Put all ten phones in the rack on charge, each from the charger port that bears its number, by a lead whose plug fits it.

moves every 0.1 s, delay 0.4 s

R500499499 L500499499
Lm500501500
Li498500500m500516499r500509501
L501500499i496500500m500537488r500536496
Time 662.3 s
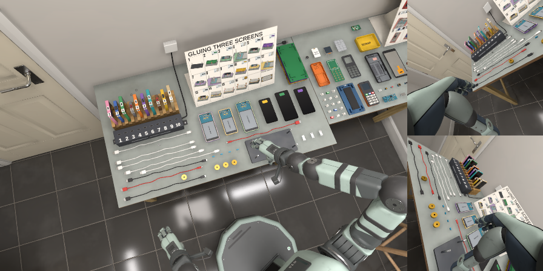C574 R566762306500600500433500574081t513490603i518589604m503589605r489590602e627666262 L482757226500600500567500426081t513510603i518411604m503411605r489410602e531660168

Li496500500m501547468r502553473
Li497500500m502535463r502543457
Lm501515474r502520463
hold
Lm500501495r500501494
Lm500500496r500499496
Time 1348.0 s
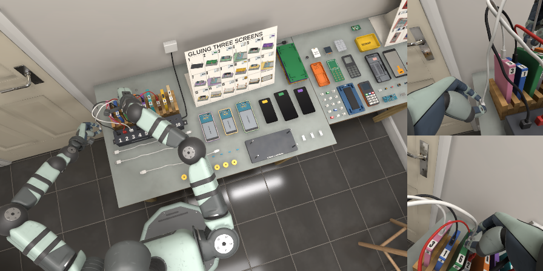C574 R420763361462593496483497598001t510528604i515546606m505538553r492536547e497712297 L391787338553579532552500415005t512473604i514449606m505462552r492464547e364710244

R502505499500500499500
hold
hold
R502504499
hold
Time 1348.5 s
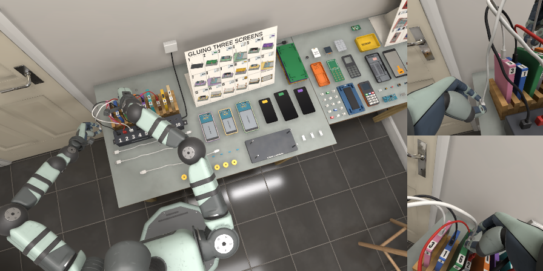C574 R420763361462592496484498599001t510528604i515546606m505538553r492536547e497712297 L391787338553579532552500415005t512473604i514449606m505462552r492464547e364710244

hold
Rt505529487i504473485
R501506498t506530486i505472484
hold
R502507499
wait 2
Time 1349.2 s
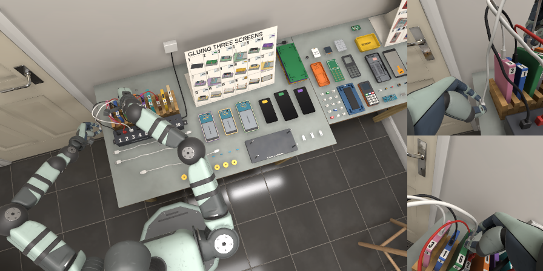C574 R420763361463593496484497599001t510529604i515546606m505538553r492536547e497712297 L391787338553579532552500415005t512473604i514449606m505462552r492464547e364710244

R502507499
hold
hold
R502507499
hold
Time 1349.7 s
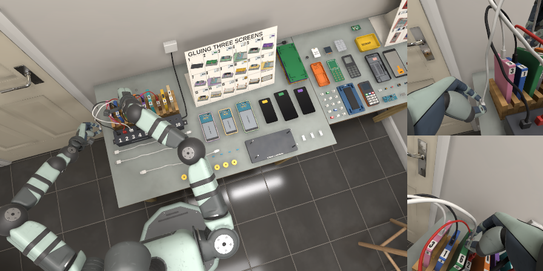C574 R420764361462593496484497599001t511528605i514546605m505538553r492536547e497712297 L391787338553579533552500415005t512473604i514449606m505462552r492464547e364710244

R502507499
hold
R502508499
hold
hold
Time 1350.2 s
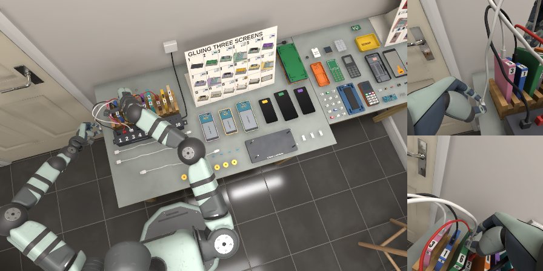C574 R420764361462593496484497599001t511528605i514546605m505538553r492536547e497712297 L391787338553579532552500415005t512473604i514449606m505462552r492464547e364710244

hold
Rt506531485i506470483
Lt503490497
R502508499t506532484
Ri506470482
hold
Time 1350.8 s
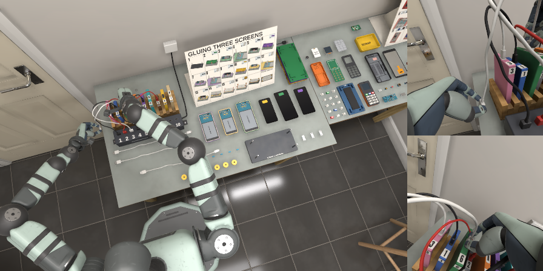C574 R420764361462593496484497599001t511528605i514546606m505538553r492536547e497712297 L391787338553579533552500415005t512473604i514449606m505462552r492464547e364710244

R502507499
hold
R502507499
R502508499 Lt500490497
hold
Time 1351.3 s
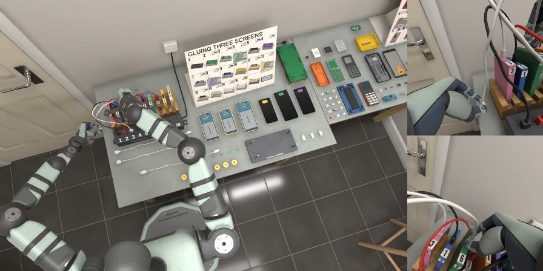C574 R420765361462593496484497599001t511529604i514546606m505538553r492536547e497713297 L391787338553579532552500415005t513473604i514450606m505462552r492464547e364710244

hold
R502508499
hold
R502509499
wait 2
R501502499
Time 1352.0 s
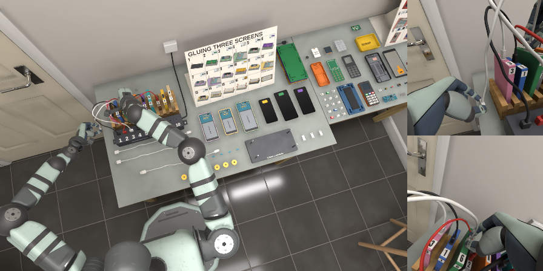C574 R420765361462593496484497599001t511529604i514546606m505538553r492536547e497713298 L391787338553579533552500415005t512473604i514449606m505462552r492464547e364710244

R502504499t506531485
Rt505524490i504477488m500500502r500499502
R503503498t503513497i501490496m500497504r500498505
Rt502500500i499504500m500500506r500499506
Rt502495500i499509499m500500505r500499505
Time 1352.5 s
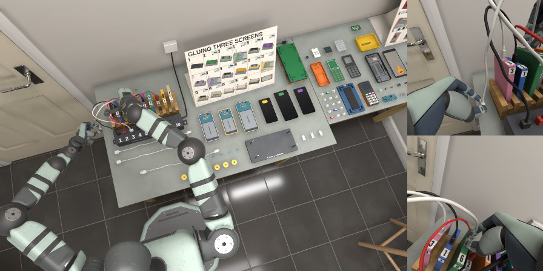C574 R419765361463593496484498599001t510529604i514546606m505538553r492536547e497713297 L391787338553579532552500415005t512473604i514449606m505462552r492464547e364710244

Rt502492500i499511499m500500503r500499504
R501501499t502492500i499510499m500500502
Rt500497500i499506500m500500502
Ri500500501
Rm500500502
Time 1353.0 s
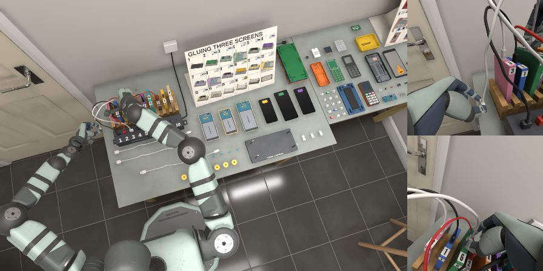C574 R420766361463593496484498599008t512525605i513554605m505537560r492534554e497713298 L391787338553579532552500415005t512473604i514449606m505462552r492464547e364710244

Rt500501500i500497500
hold
hold
hold
hold
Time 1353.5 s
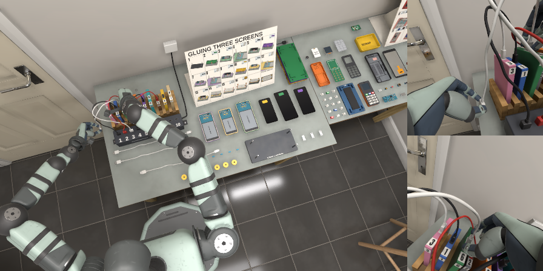C574 R420766361463593496484498599013t513521605i513557606m506536562r492534555e497713297 L391787338553579532552500415005t512473604i514449606m505462552r492464547e364710244

R503500499
hold
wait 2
R504494499 L504495495500498501500
R507487499 L508491490500495501500
R511479499 L512486484500491500500
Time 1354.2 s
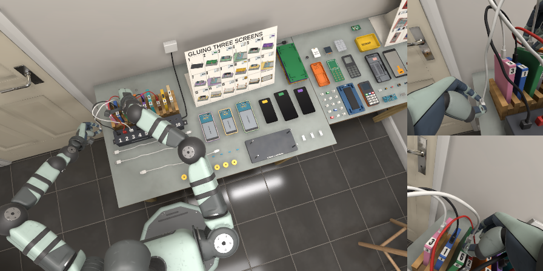C574 R420766361463593496484498599012t513522605i512556605m506536563r492534555e497713298 L391787338553579532552500415005t512473604i514449606m505462552r492464547e364710244

R513475498 L514483479500489500500
R514469497 L514481477500487500500
R514466495 L513483478500486500500
R515464491 L511488482500485500500t501488497i501513495
R517465488 L509494485501485500500t501486496i502515494
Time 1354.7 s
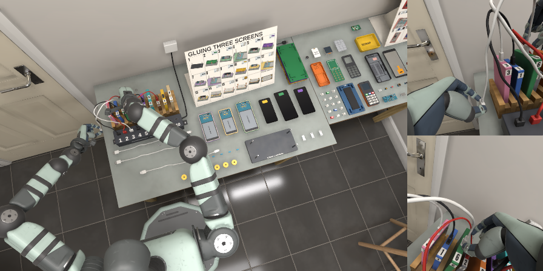C574 R423760361463593496484498599012t513522605i512556605m506536563r492534555e500708297 L394783334549579537560500420005t512473604i514449606m505462552r492464547e364704241

R517472485500498500500 L506498487503485500500t502484495i503517493
R516482483500496499500 L505500488504486500500t502485496i503514495
R515492481500492498500 L505500489504486499500t501490497i501509497
R514497480500488498500t500501500e524500503 L505500490504485499500i501510497
R513499478500486498500 L504500490504485499500t501489497i501511496
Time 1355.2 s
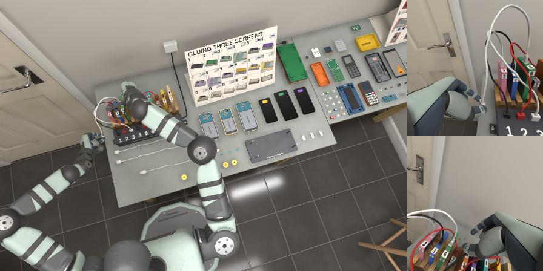C574 R429745358463593496484498599012t513522605i512556605m506536563r492534555e506700296 L399777326540578548576501435005t512473605i513450605m505462552r492464547e368698241

R513500477500485497500 L504500491504485499500
R512499476500485497500i500499500 L503501490504485499500t502487496i503513495
R511500476500486497500 L503501490504485499500t502489496i502511496e536501523
R509501477500486497500 L502501491504485499500t502486495i502513495e541498520
R506503479501486497500 L501500492504485499500t502489497i501511496e543497516
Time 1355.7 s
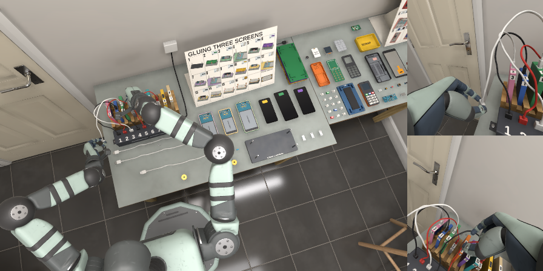C574 R436740349467594491469498595011t513522605i512556605m506536563r492534555e519696296 L400777321526574562590504457005t512473605i513450605m505462552r492464547e378695250

R505506481502486497500 L499500493504485499500i501509497e542498513
R504509481502486497500 L498500493505485499500e539499510
R504514482502486497500 L497500492505485499500e536501509
R503518482503486497500 L497501492504485499500t501490497e534503507
R502522484503486497500 L496501493504485499500e531503505
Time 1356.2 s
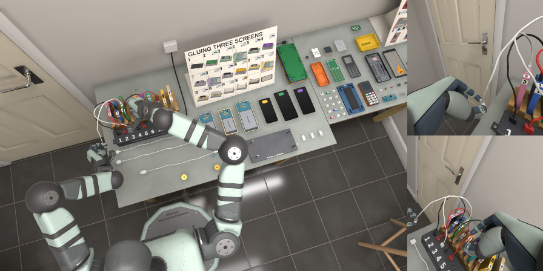C574 R442741336476596484443499582011t513523605i513556605m506536563r492534555e530696295 L401778316509568572599504484005t512474605i514450605m505462552r492464547e401694261

R501524485503486497500 L495502494504485499500e528505503
R501524486502487498500 L494502495504486499500e524504502
R500522488502489498500 L494501496503488500500e521504501
R500518490502491498500 L495501497502491500500e516503501
R500514492501493498500 L496501497502493499500
